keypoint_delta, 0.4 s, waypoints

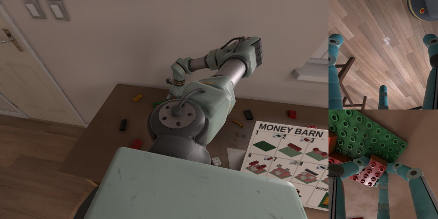R 77 576 582, 0 100 0, 99 0 17, 24, tips 0 -36 147, 10 7 147, -10 7 147. L -156 317 -667, 0 100 0, 21 0 98, 142, tips 0 82 147, 71 -41 147, -71 -41 147. Base. Head -78 47. Camera 1367, 0 73 68, 100 0 0

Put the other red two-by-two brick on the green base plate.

R501502500514500503485500498t500510497i497495497m503494498 L500500500 B500500500
